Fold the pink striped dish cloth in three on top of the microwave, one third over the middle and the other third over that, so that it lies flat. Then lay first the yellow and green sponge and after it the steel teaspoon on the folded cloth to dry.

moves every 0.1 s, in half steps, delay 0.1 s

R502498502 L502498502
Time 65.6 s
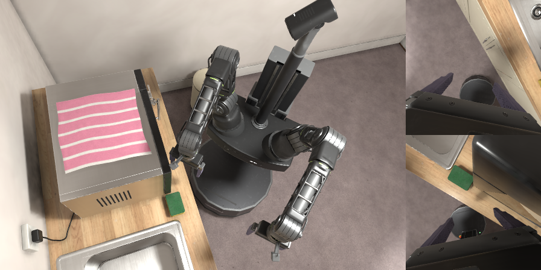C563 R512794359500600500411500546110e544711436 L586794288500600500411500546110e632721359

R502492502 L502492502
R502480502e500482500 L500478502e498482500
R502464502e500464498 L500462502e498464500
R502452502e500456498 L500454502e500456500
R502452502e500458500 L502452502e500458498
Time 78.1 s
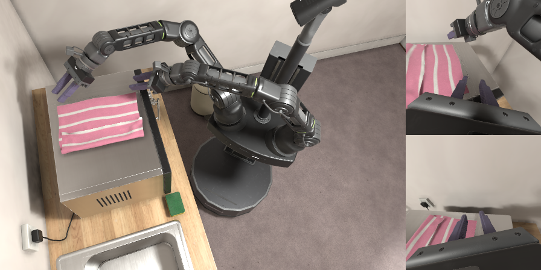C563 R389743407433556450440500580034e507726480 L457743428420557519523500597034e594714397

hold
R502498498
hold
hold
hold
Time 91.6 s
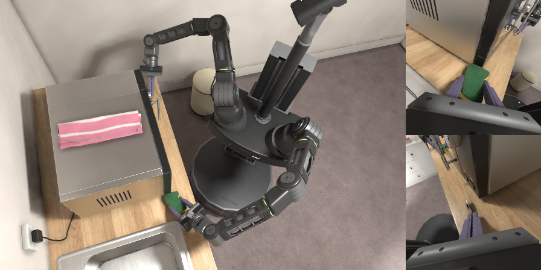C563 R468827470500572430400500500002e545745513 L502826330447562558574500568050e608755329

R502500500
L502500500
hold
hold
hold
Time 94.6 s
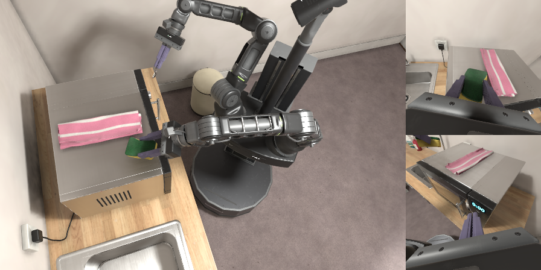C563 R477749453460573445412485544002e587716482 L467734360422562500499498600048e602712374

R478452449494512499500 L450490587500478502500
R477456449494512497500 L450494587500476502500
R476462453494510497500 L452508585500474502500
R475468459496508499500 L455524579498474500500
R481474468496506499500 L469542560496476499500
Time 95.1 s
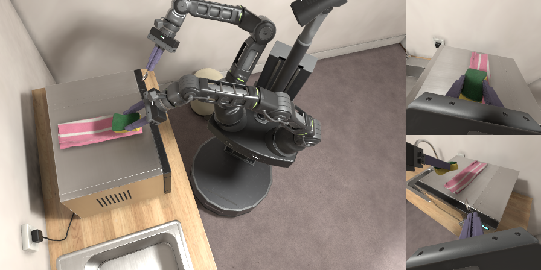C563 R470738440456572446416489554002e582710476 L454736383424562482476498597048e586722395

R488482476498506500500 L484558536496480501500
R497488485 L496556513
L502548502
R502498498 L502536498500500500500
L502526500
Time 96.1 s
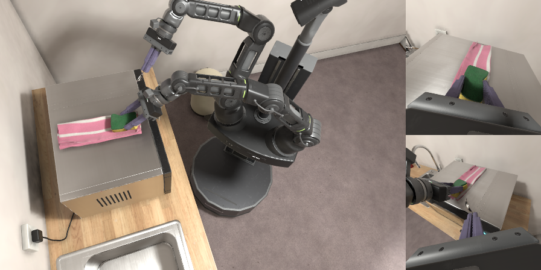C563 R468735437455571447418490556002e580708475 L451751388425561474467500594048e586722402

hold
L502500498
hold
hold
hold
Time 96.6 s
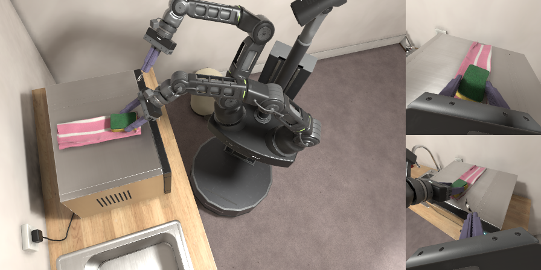C563 R468735437455571447418490556002e580709475 L451752388425561474467500594074e586722402

hold
hold
hold
hold
hold
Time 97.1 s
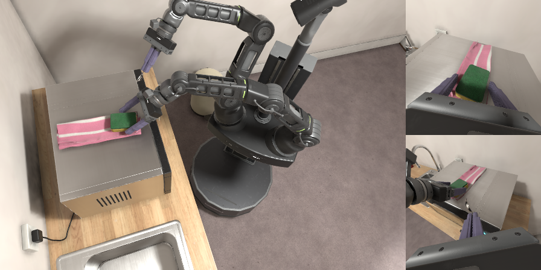C563 R468735437455571447418490556002e580709475 L451752388425561474467500594085e586722402

L512476502
L519452505
L525438508
L529434507
L535424506500498498500
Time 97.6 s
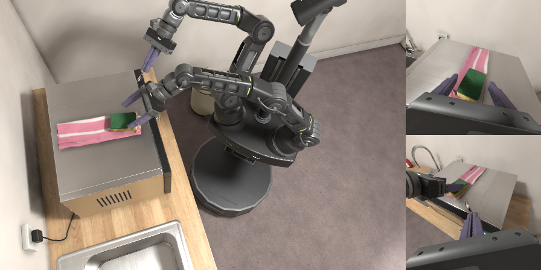C563 R468735437455571447418490556002e580709475 L456740390425561474467500594085e589719402

R499498496500502498500 L546420502
R483492479503508494500 L565436487501498496500
R465486457506516491500 L583456470501498492500
R450484438506524487500 L591478457501498492500e580444486
R440482426506528487500 L594494452503500492500e588448483
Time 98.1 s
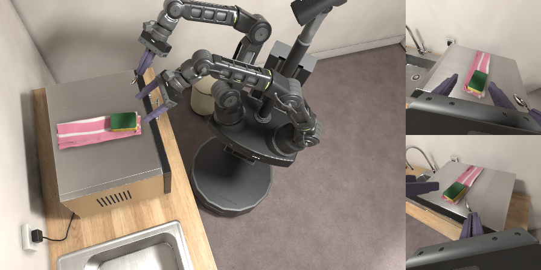C563 R460733429455577455424494565002e572703468 L474725385428564473466501594085e603707399

R437482422504532491500 L594504450503500492500e588458475
R437484422501534496500 L594508450501500492500
R437486422500534498500 L593512447499500492500
R437490422500532500500 L591514447499500492500
R435496421498530502500 L590516449
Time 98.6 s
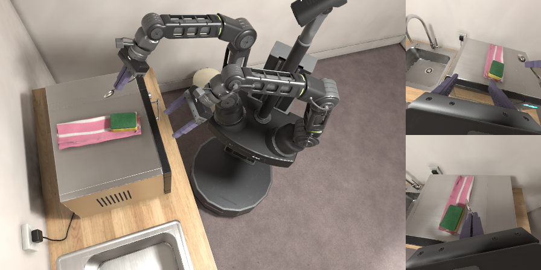C563 R442730407449581472447496585002e553697453 L499727370432569474467502594085e628698391

R435502421495528503500 L590516449501500494500
R437510422495526505500 L590518449501500494500
R436520424495522507500 L590518449501500494500
R438532428492520509500 L590520449501500494500
R444544435492520513500 L590522449503502494500
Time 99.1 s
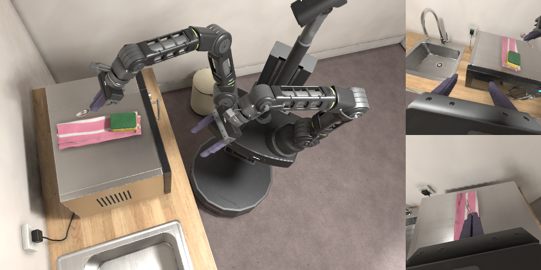C563 R423735386441579482469499595002e529701448 L523733356434571475467503594085e651698384

R462550453493518517500 L590522451503502492500
R481554472495514515500 L590522449503500492500
R494550489498508510500 L588524453505500493500
R500544498 L583526456505502493500
R504534503 L567522463505500493500
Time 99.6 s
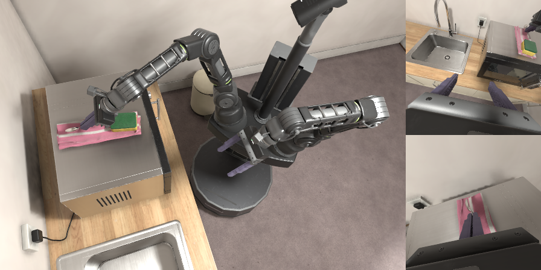C563 R416750379432572486480500598002e523704447 L547740342438576479469501595085e669703381

R506526503 L549516474505500495500
R504512503 L526508488503500496500
R502502502
L502498500
hold
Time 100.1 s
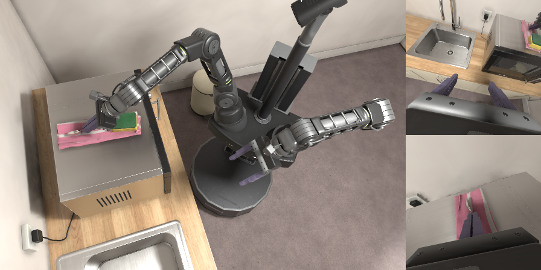C563 R416753379432572486480500598002e524703448 L553742338440578481469499595085e672704380

hold
hold
hold
hold
hold
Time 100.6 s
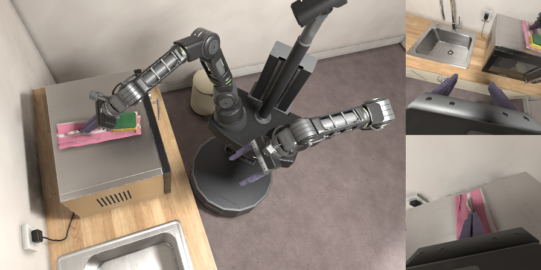C563 R416753379432572486480500598002e524703448 L553742338440578481469500595085e672704380

R502498502500500500520
hold
hold
hold
hold
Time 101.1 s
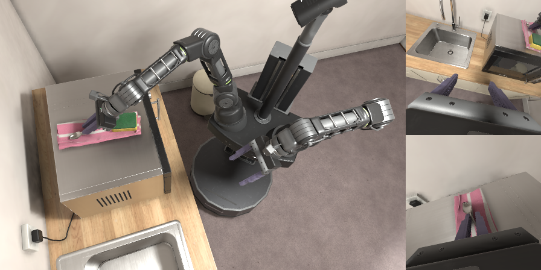C563 R416753379432572486480500598022e523703448 L553742338440578481469500595085e672704380

hold
hold
hold
R509476504
R517454505
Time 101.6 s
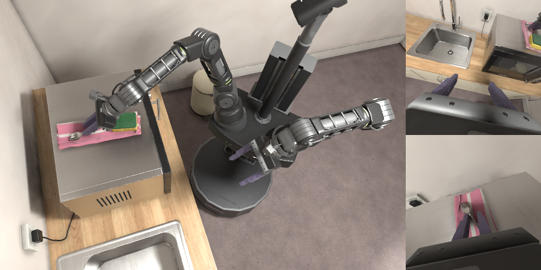C563 R417751380432572486480500598022e524703448 L553742338440578481469500595085e672704380

R523444506
R523438506
R523430510
R523422518
R521426540e541486499
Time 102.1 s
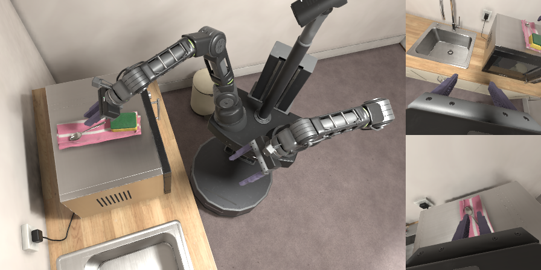C563 R423734382432572486480500598022e530701448 L553742338440578481469499595085e672704380

R518434560e551484501
R514438570
R512440571
R512442571500500500500
R510446567
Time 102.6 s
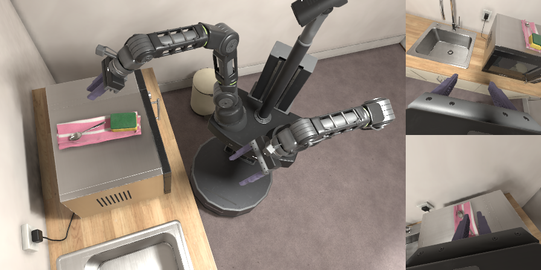C563 R426716400432572485480500598022e541698449 L553742338440578481469499595085e672704380

R509458552
R507472538
R504484521
hold
hold
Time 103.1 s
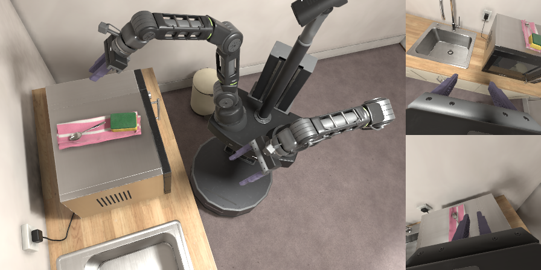C563 R428710409432572486480500598022e543698450 L553742338440578481469500595085e672704380

hold
hold
hold
hold
R500500500
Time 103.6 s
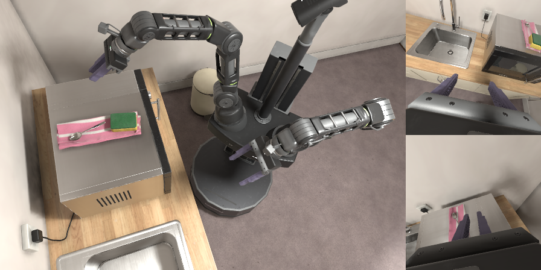C563 R428710409432572486480500598022e543698450 L553742338440578481469500595085e672704380

hold
hold
hold
hold
hold
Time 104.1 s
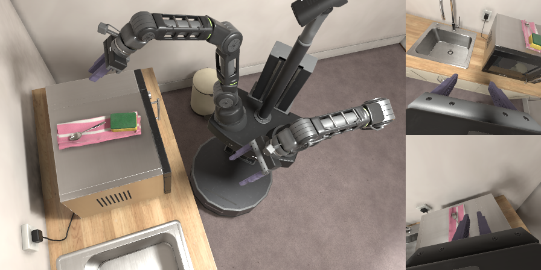C563 R427710409432572486480500598022e543698450 L553742338440578481469500595085e672704380

hold
hold
hold
hold
hold
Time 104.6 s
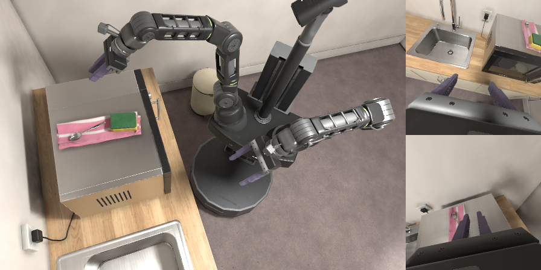C563 R428710409432572486480500598022e543698450 L553742338440578481469500595085e672704380

hold
hold
hold
hold
hold
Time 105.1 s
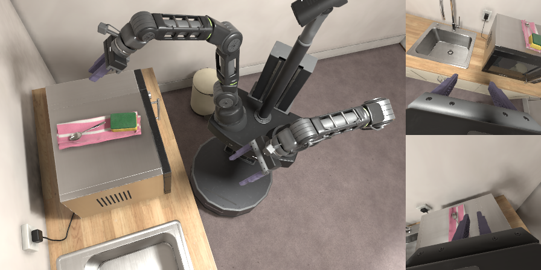C563 R428710409432572486480500598022e543698450 L553742338440578481469500595085e672704380

done
